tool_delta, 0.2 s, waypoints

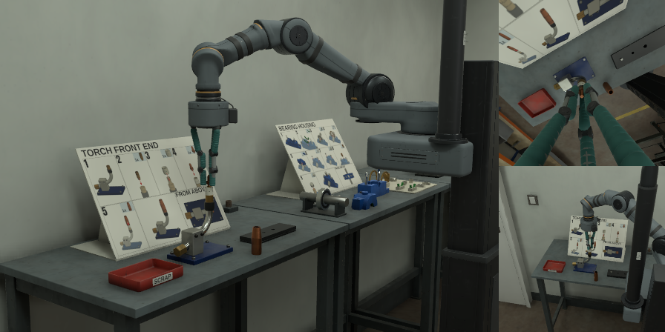R -101 269 1550, 0 100 0, 41 0 91, 13. Base. Camera 1306, 0 15 99, 100 0 0

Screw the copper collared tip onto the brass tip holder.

R501500504500500534487 B500499500
